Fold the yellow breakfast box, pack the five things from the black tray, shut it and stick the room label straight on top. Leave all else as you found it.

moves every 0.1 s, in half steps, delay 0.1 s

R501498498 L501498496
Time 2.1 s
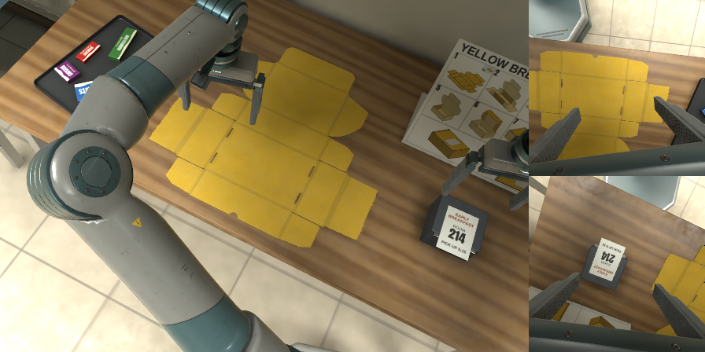C563 R625715347500600500402500519128e699676316 L492710386500600500402500519128e454635310

B500502499
B502508497
L501498498 B504517495
B506527492
B507535490
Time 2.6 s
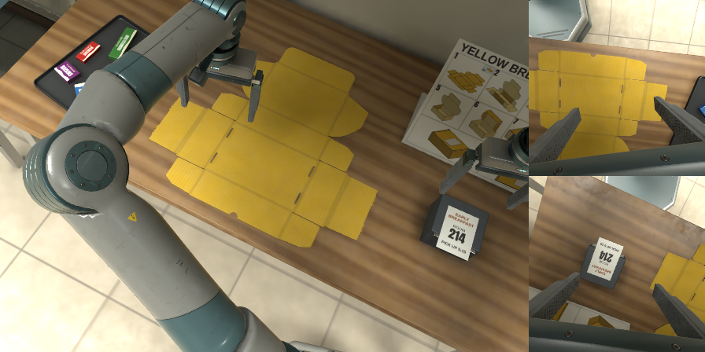C563 R622715349500600500402500520128e694676316 L489709389500600500402500520128e449635314

B509542487
B510549485
B512555483
B513560482
B515565481
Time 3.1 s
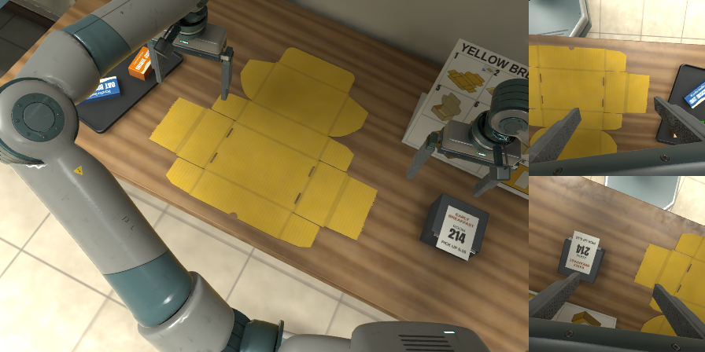C563 R606715356500600500403500525128e679676319 L475709403500600500403500525128e434635327

B515568480
B516570479
B516571478
B516572478
B515570478
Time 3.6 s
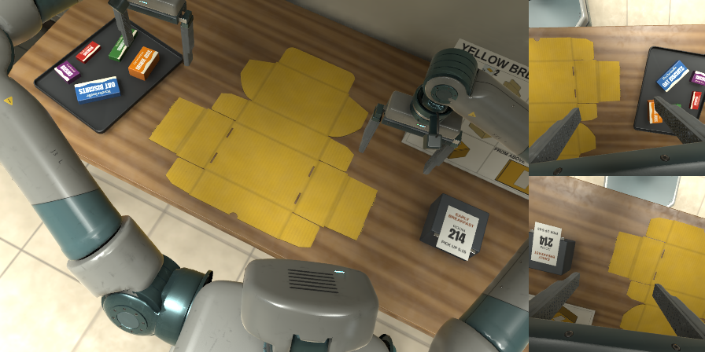C563 R579715370500600500406500533128e647675328 L453710428500600500406500533128e404635359

B515568479
B514564481
B513560482
B512554483
B510548485
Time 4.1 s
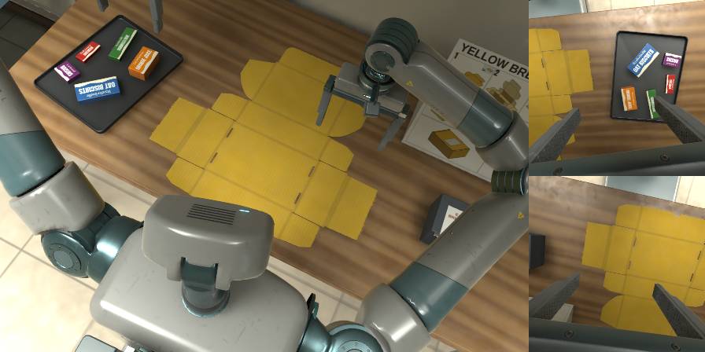C563 R558715383501600500408501540128e624675337 L437710450500600500408500540128e383635384

B509541488
B507534490
B506525492
B503516495
B502508498
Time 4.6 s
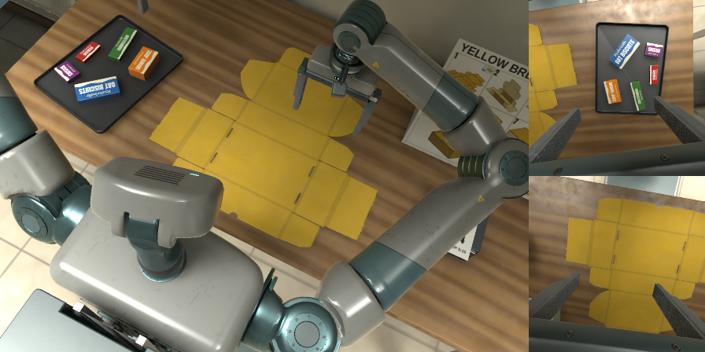C563 R548715391501600500410501543128e612676341 L429710462500600500410500543128e373635397

hold
hold
hold
hold
hold
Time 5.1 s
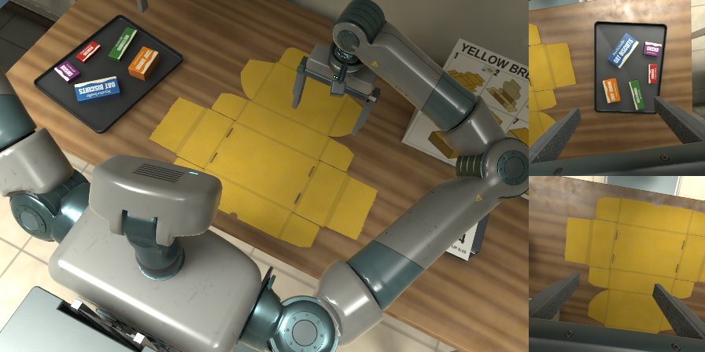C563 R548715391500600500410500543128e612675342 L429710462500600500410500543128e373635398

R501492498e499496502 L501490498e505494504
R501478496e500482500 L501476496e505480504
R501458496e499464502 L503456497e505462504
R501440496e499448502 L501440496e507448504
R501430496e497440501 L501428496e508440502
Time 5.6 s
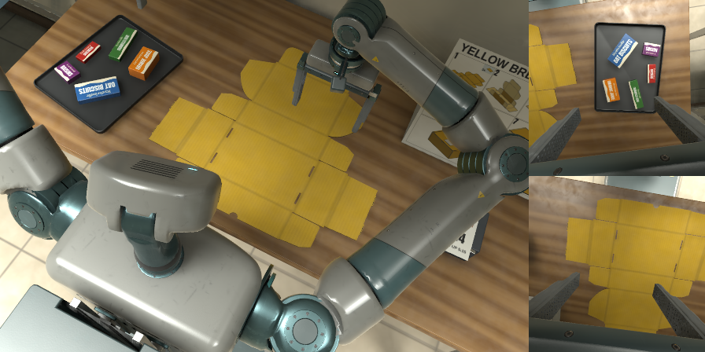C563 R548710391500600500410500543128e612671342 L429705462500600500410500543128e373631397

R501432496e497440501 L501432496e508440502
R501436498e499442502 L501434496e507442504
R501440498e499444502 L501438498e507442504
R501442498e499446502 L501440498e504444506
R501446498e501448503 L501444498e504444506
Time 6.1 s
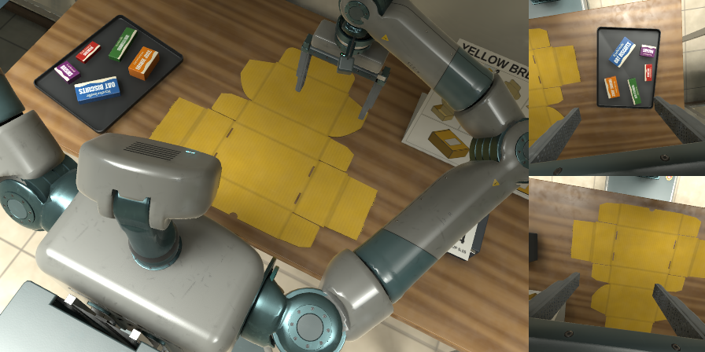C563 R548698391500600500410500543128e611659342 L429692462500600500410500543128e373620397

R501456496e502454501 L501454496e504448508
hold
hold
hold
hold
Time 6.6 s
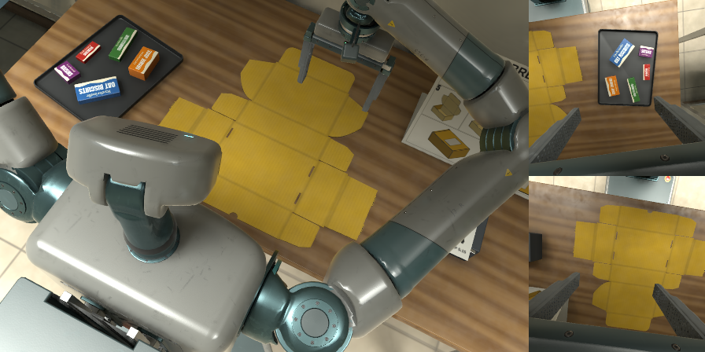C563 R548693391500600500410500543128e612653342 L429687462500600500410500543128e373613398

hold
hold
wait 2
L497498497
L490498497
L480500496501500498500
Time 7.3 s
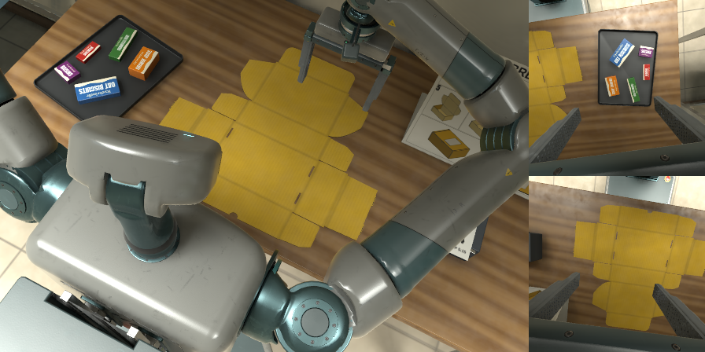C563 R548692391500600500410500543128e612653342 L429687462500600500410500543128e373613397

L470502496e480506491
L458506495503500497500
L447510493504502495500e461510479
L438514490504502493500
L430520490502502492500e445522469
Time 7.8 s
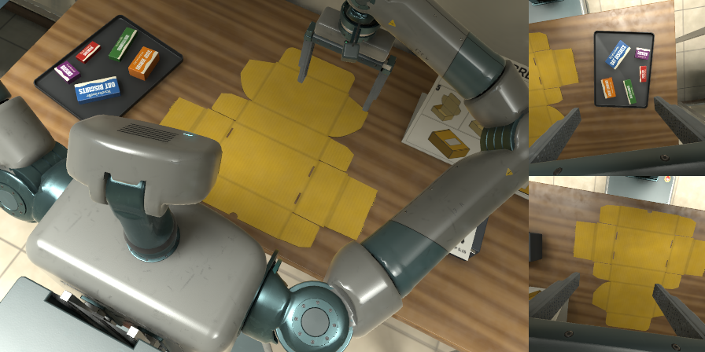C563 R548692391500600500410500543128e612653342 L421689461503600501410502544128e365615394

L425526486503502490500e437528467
L421534483502504488500e434534464
L423544477502506488500e426544461
L427554472502508486500e424554461
L433564468503512484500e423564460
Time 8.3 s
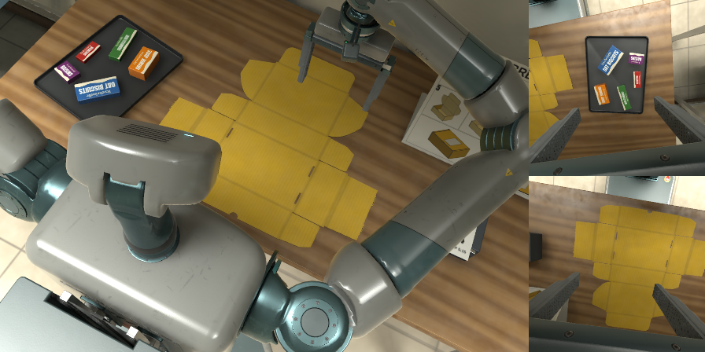C563 R548692391500600500410500543128e612653342 L406696459511599503412508546128e351623386

L442574464502514482500e423574460
L456584461502518480500e425584465
L472594457501520477500e430594469
L491600455502524475500
L513604454502526475500e443612481
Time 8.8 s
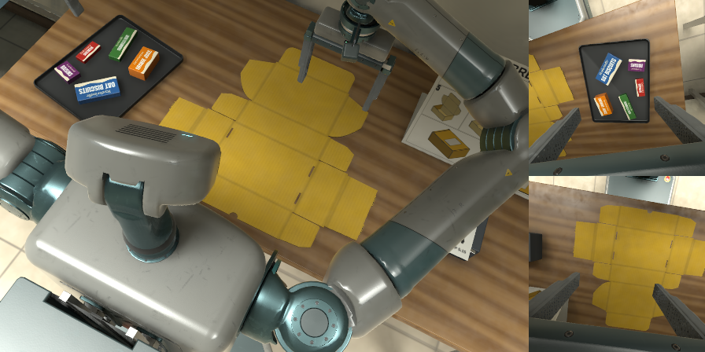C563 R548692391500600500410500543128e612653342 L397713452525597502420520556128e336639378

L534606452504530474500
L556606451505534472500e463620498
L577602451507538471500e472628508
L597596454510542470500e484634518
L614588453510544468500
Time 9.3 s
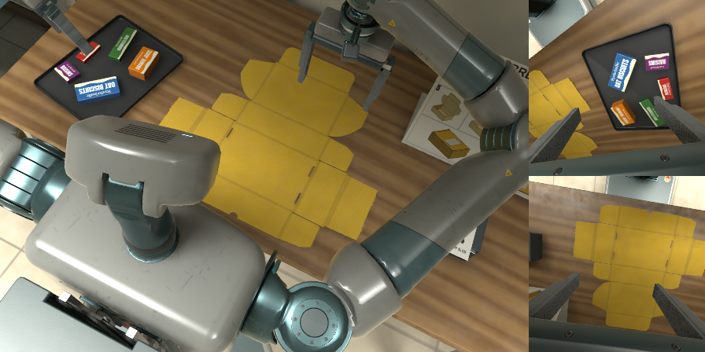C563 R548692391500600500410500543128e612653342 L407733443543590498439531573128e328662377

L629578452512548468500
Re496502505 L640566451514548469500e519630544
L647554449516550470500
L654542447520552471500e540610557
L662534441522554471500e550602565
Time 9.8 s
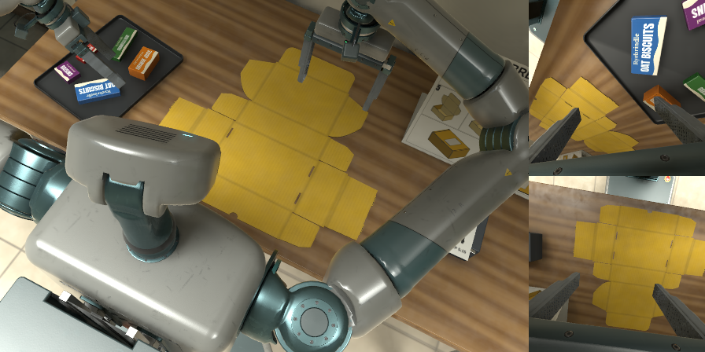C563 R548692391500600500410500543128e612653342 L430745436557582490468533589128e329681382

L658522440522552471500e556584567
L650512439521550473500e561572566
L640504438521548475500e563562565
L630498437522546478500e564550563
L619494438521542480500e564542561
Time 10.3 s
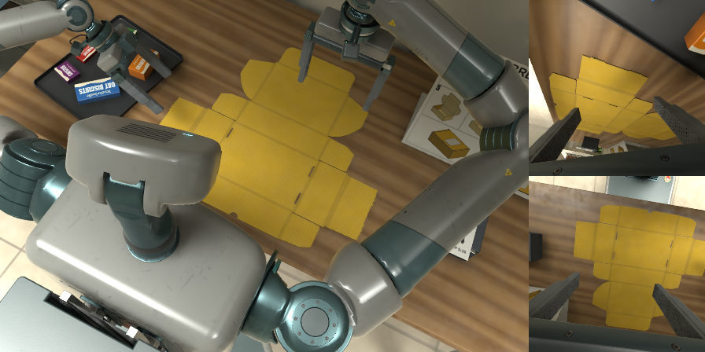C563 R548692391501600500410501543128e612653342 L461750423566572479509521597128e342699397

L608490438521540481500e562534556
L595488440518536483500e559526553
L583488445516534484500
L569490451514530488500e550514541
L558490458514524490500
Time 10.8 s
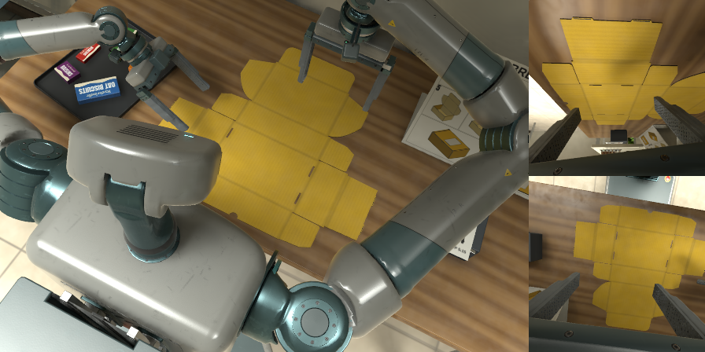C563 R548692391500600500410500543128e612654342 L479748413567568471534507594128e353705406

L545490464511520493500e537502529
L535492471508516494500
L523494480506510496500
L513496487
hold
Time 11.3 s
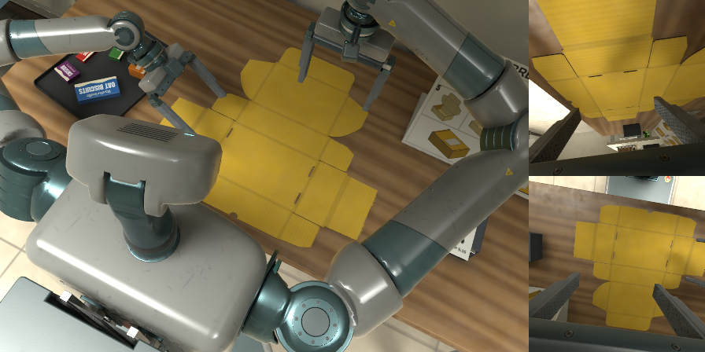C563 R548692391500600500410500543128e612653342 L486747408567567468543500590128e358705410

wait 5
L501496496
hold
hold
hold
R484516491502514501460e499490497 L506504496500500500460
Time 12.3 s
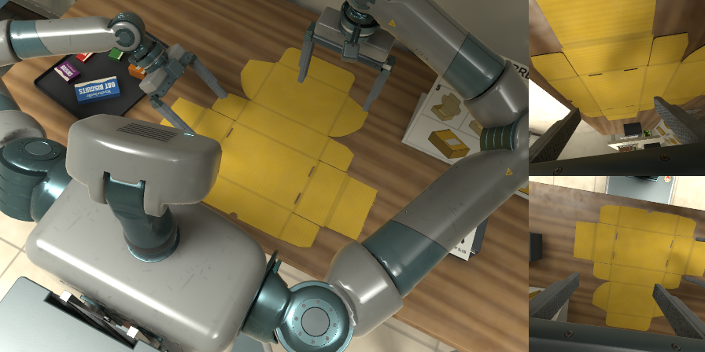C563 R548692391500600500410500543128e612653342 L486747407567567468543500590128e358705410

R468534483502530501460e497480495 L508512494500500500460
R455548477502542501467 L513520492500500500460
R451552476502546501500 L513524492500500500461
R449554475502548501500 L516526490
R447554474501548503500e487504515 L516528490
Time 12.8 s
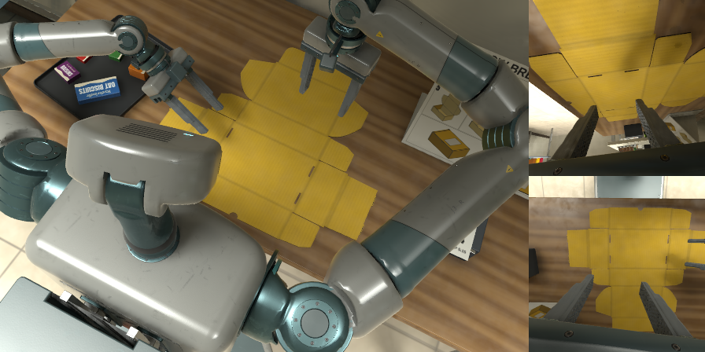C563 R542699388501600501421500561080e611651343 L488750407567567468543500590050e360707411

R447554474503548503500 L514528488e515514507
R450550473503548503500 L514526490
R451548476504550501500 L514524490
R453550476502550501500 L516524490
R451554476501550503500 L516526488
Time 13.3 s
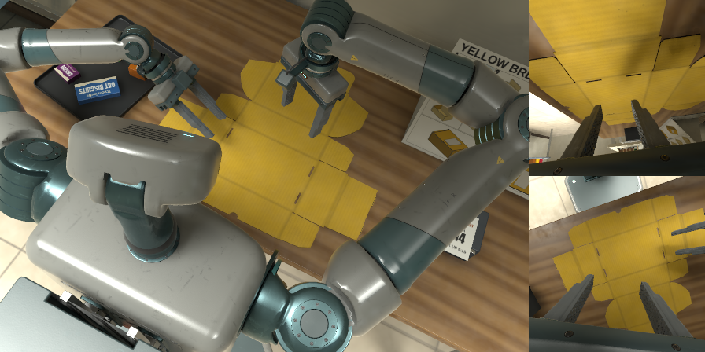C563 R533709384501600502441498581080e608651345 L490755405567567468543500590050e361709411

R452558474501548503500 L516526488
R450556473503548503500 L516524488
R449554471504548501500e471526539 L516524490
R446550472504548501500 L513522492
R446552472502548501500 L513522492
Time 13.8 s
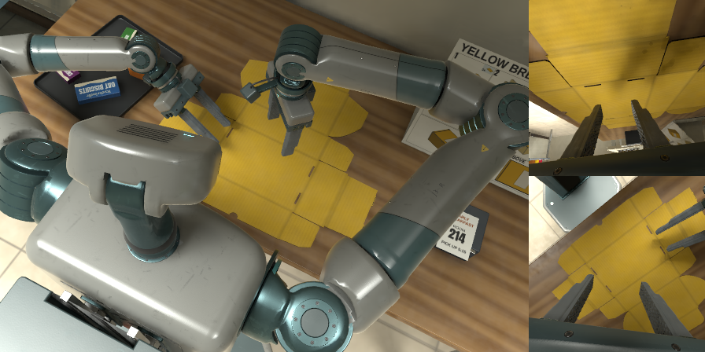C563 R524719380501600504471497596080e604653351 L493760404567567468543500590050e364713412

R447552474501550503500 L513522492
R449554475501550503500 L513522492
R450556473504550501500 L513522492
R449558471504548501500 L515524492
R446560472504548501500 L515526492
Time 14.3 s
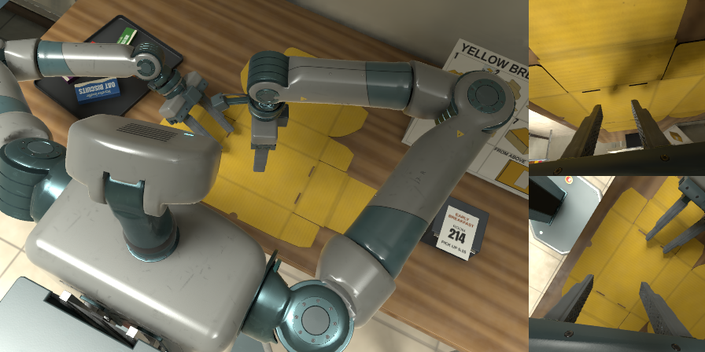C563 R512731375502600505506495600080e593658361 L496765402567567468543500590050e367716412

R447564474504548501500 L514526490
R445572474503548503500 L511524491
R445580474501546503500 L506520494
R447592476501534503500 L503516497
R452602480502522501500e441576538 L503512499
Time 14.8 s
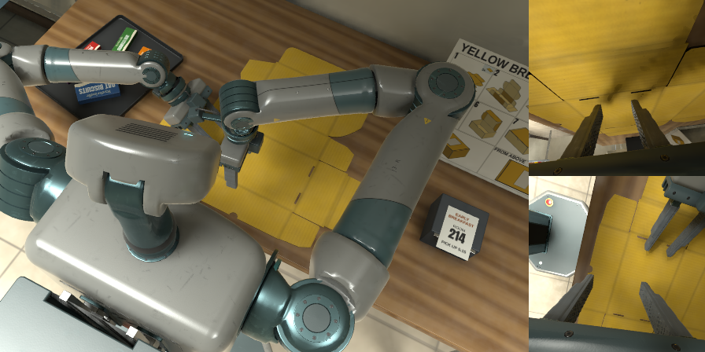C563 R502745370503600506537494593080e582667370 L498770401567567468543500590050e369719412

R456612486 L501512498
R459612489 L501510498
R471584493
R483550494
hold
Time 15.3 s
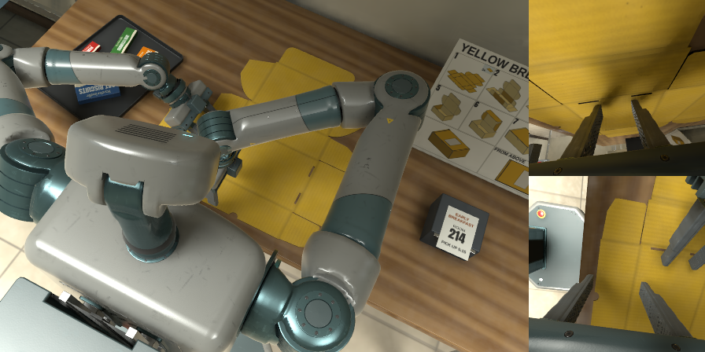C563 R494763368504600506543493590080e574680375 L498771401567566468543500590050e369720412

L499510496501502503500
hold
hold
L499510496501500503500
hold
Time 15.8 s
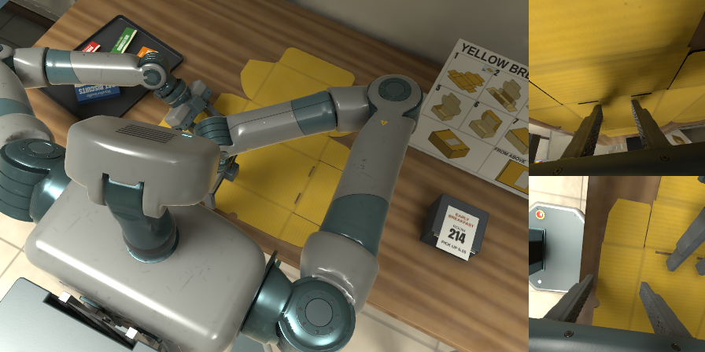C563 R493766368503600506543493590080e573682375 L498771401567566467544500590050e369720412

hold
hold
hold
hold
R503496497
hold
hold
R501498498
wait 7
R501510498 L499512497
R503522499
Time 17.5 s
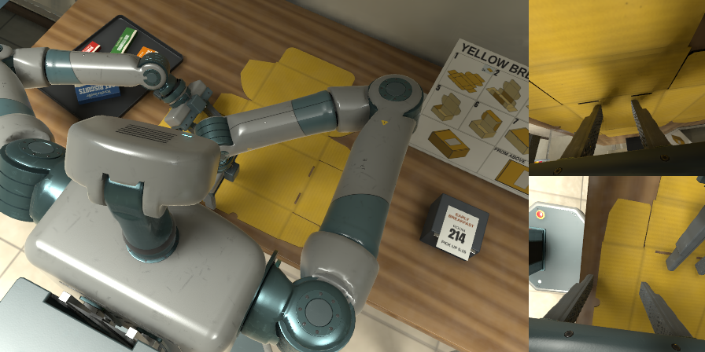C563 R494766368503600506543493590080e573682375 L498771401568566467544500590050e369720412

R503530499 L499514497
R503532499
R503532499
R500530500
R500522500
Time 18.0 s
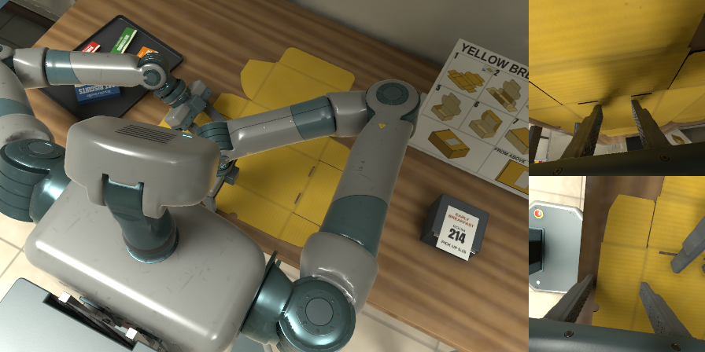C563 R494771368503600506543493590080e573687375 L498771401568566467544500590050e369720412

hold
hold
hold
R504508501
R505510504
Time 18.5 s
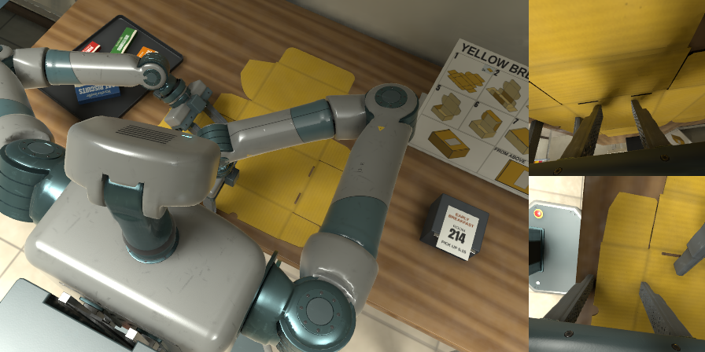C563 R494773368503600505543494590080e574688375 L498771401568566467544500590050e369720412

R506510508
R507512511
R507510511503502499500
hold
R507506511
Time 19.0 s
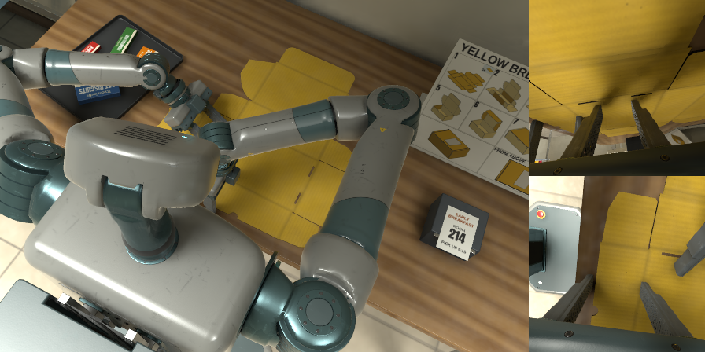C563 R494773368502600503543496590082e575689374 L498771401568566467544500590050e369720412

R508502509
R508496509e497486503
R508490509
R506484506
R504476506
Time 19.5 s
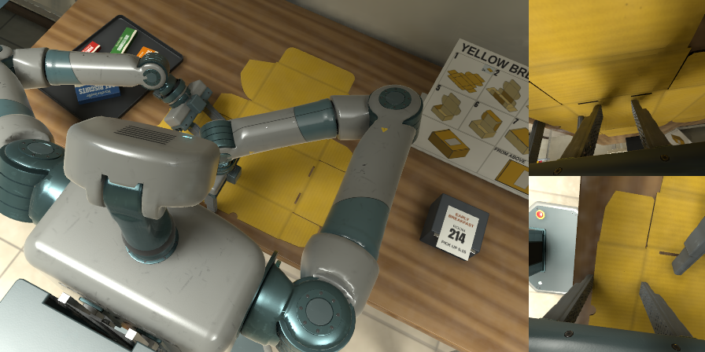C563 R494773369502600504544495590081e575687374 L498771402568566467544500590050e369720412

R506470508
R507466511
R508462515
R505462510
R504472508
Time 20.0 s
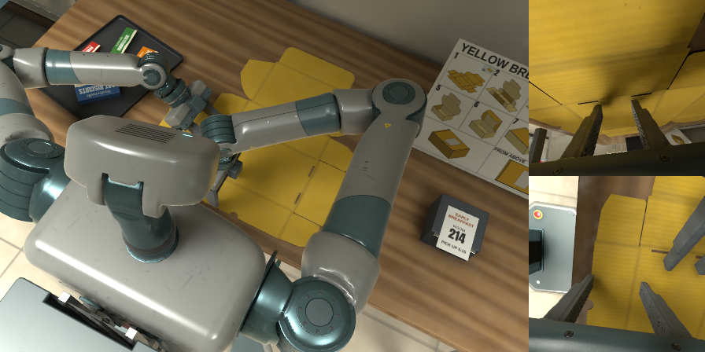C563 R495767371503600505544494590080e576682374 L498771402568566467544500590050e369720412

hold
R502492501
hold
hold
hold
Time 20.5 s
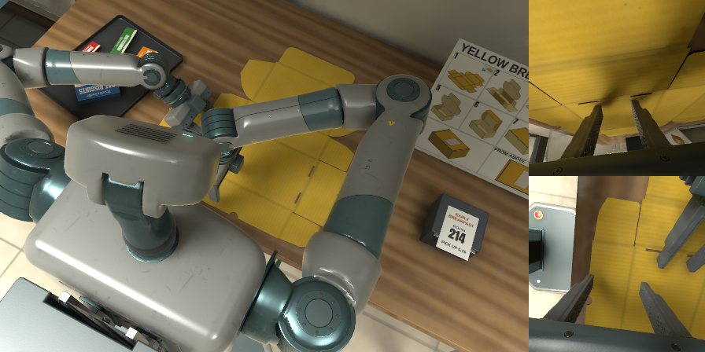C563 R496764372503600506544494590080e576680374 L498771402568566467544500590050e369720412

R498506493
R493514489
R492520485
R493520483
R495522484
R497522484
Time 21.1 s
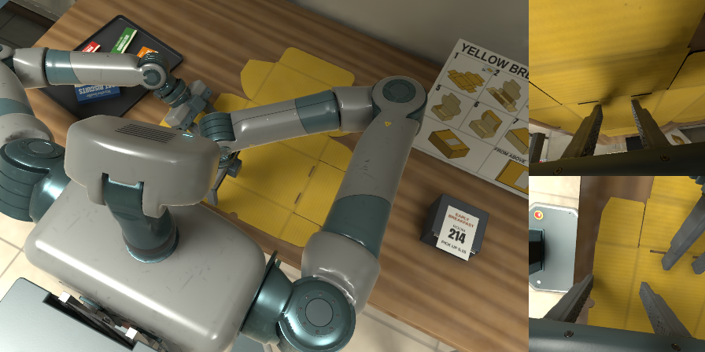C563 R495767370503600506544494590080e574683375 L498771402568566467544500590050e369720412

R498526487
R501526492
R502520494
hold
hold
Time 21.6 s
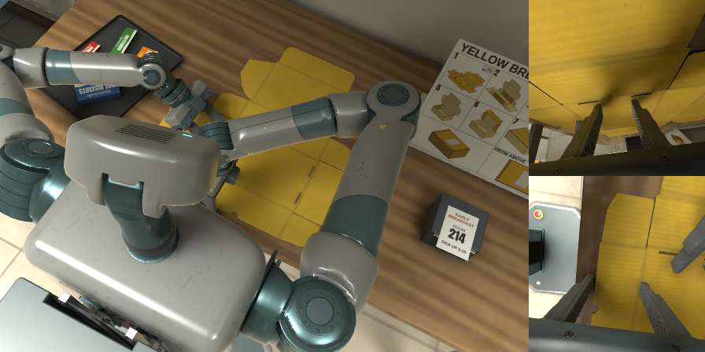C563 R494771368503600506544494590080e574687375 L498771402568566467544500590050e369720412

hold
hold
R500502500
R500504500
R502506501
hold
